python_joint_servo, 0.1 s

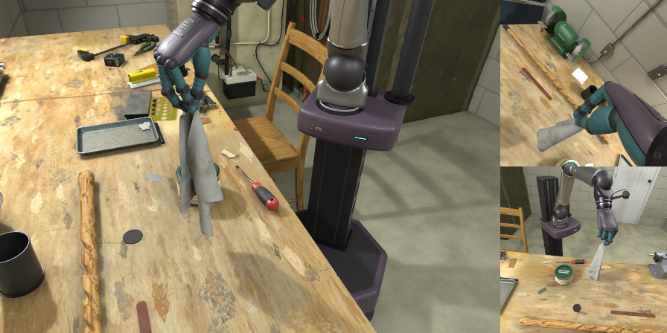R joints -1 21 -19 71 -1 53 14, 630 -140 1153, 0 0 -100, 88 -47 0, 0, tips 15 39 125, 25 48 125, 8 50 126, -10 43 56, -22 42 51. Torso joints 621. Camera 1119 196 1439, -74 -34 -57, -42 91 1
arm.servo_j([-0.010, 0.366, -0.325, 1.231, -0.026, 0.925, 0.238])
arm.gripper.move(0.000)
arm.move_thumb(0.015, 0.039, 0.125)
arm.move_index(0.025, 0.048, 0.125)
arm.move_middle(0.008, 0.050, 0.126)
arm.move_ring(-0.010, 0.043, 0.056)
arm.move_little(-0.022, 0.042, 0.051)
torso.move(0.621)

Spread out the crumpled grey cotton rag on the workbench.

arm.move_thumb(0.017, 0.060, 0.117)
arm.move_index(0.021, 0.039, 0.121)
arm.move_middle(0.005, 0.040, 0.120)
arm.move_ring(-0.011, 0.043, 0.056)
arm.move_little(-0.021, 0.041, 0.051)
